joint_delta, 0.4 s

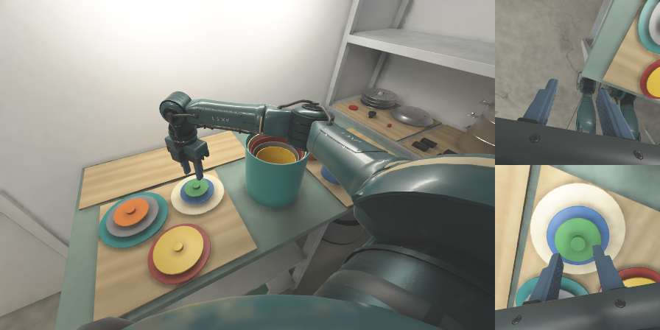R joints 76 29 -77 76 -103 93 -69, 546 -162 105, 0 0 -100, -91 -42 0, 39. L joints 108 59 -89 107 -76 102 -130, 420 274 282, 0 0 -100, 0 -100 0, 50. Torso joints 372. Base. Head -35 42. Camera 98 -48 527, 61 -43 -67, -57 -82 0

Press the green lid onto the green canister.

R470494487490480464498500 B500500500
